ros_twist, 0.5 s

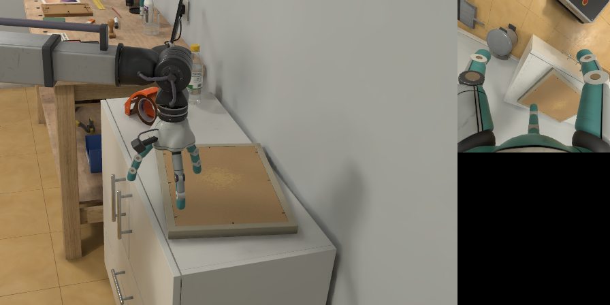R 648 -218 254, 0 0 -100, 0 100 0, 142, tips 0 -82 147, 71 41 147, -71 41 147. Camera 346 -1273 924, 33 82 -48, 94 -34 8

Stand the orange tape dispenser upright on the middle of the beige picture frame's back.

twist: {linear: {x: 0.027, y: 0.049, z: 0.000}, angular: {x: -0.02, y: -0.08, z: -0.10}}
gripper: {position: 0.142}
thumb: {thumb_x: 0.000, thumb_y: 0.002, thumb_z: 0.000}
index: {index_x: -0.002, index_y: 0.000, index_z: 0.000}
middle: {middle_x: 0.002, middle_y: 0.000, middle_z: 0.000}
